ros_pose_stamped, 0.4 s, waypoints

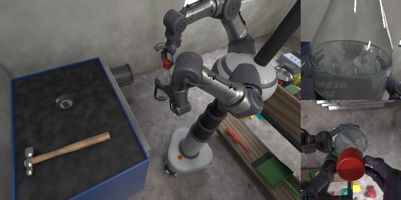R 319 58 208, -1 0 -100, 72 -69 0, 31, tips 0 -22 95, 8 21 97, -8 20 97. L 325 53 99, 66 -76 0, -76 -66 -1, 61, tips 0 35 96, 8 -38 98, -8 -38 97. Camera 258 582 637, 13 -58 -80, -95 -30 6
right_pose: {position: {x: 0.3190, y: 0.0581, z: 0.2080}, orientation: {x: -0.920, y: -0.392, z: 0.004, w: 0.000}}
right_gripper: {position: 0.0307}
right_thumb: {thumb_x: 0.0000, thumb_y: -0.0216, thumb_z: 0.0953}
right_index: {index_x: 0.0076, index_y: 0.0207, index_z: 0.0969}
right_middle: {middle_x: -0.0076, middle_y: 0.0202, middle_z: 0.0968}
left_pose: {position: {x: 0.3247, y: 0.0530, z: 0.0991}, orientation: {x: 0.643, y: -0.296, z: 0.644, w: 0.291}}
left_gripper: {position: 0.0613}
left_thumb: {thumb_x: 0.0000, thumb_y: 0.0346, thumb_z: 0.0961}
left_index: {index_x: 0.0076, index_y: -0.0384, index_z: 0.0983}
left_middle: {middle_x: -0.0076, middle_y: -0.0376, middle_z: 0.0973}

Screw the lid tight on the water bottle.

right_pose: {position: {x: 0.3187, y: 0.0579, z: 0.2082}, orientation: {x: -0.921, y: -0.390, z: 0.004, w: 0.000}}
right_gripper: {position: 0.0530}
right_thumb: {thumb_x: 0.0000, thumb_y: -0.0335, thumb_z: 0.0961}
right_index: {index_x: 0.0076, index_y: 0.0330, index_z: 0.0966}
right_middle: {middle_x: -0.0076, middle_y: 0.0314, middle_z: 0.0966}
left_pose: {position: {x: 0.3245, y: 0.0532, z: 0.1003}, orientation: {x: 0.645, y: -0.292, z: 0.643, w: 0.291}}
left_gripper: {position: 0.0462}
left_thumb: {thumb_x: 0.0000, thumb_y: -0.0055, thumb_z: 0.0838}
left_index: {index_x: 0.0076, index_y: -0.0141, index_z: 0.0986}
left_middle: {middle_x: -0.0076, middle_y: 0.0023, middle_z: 0.0893}
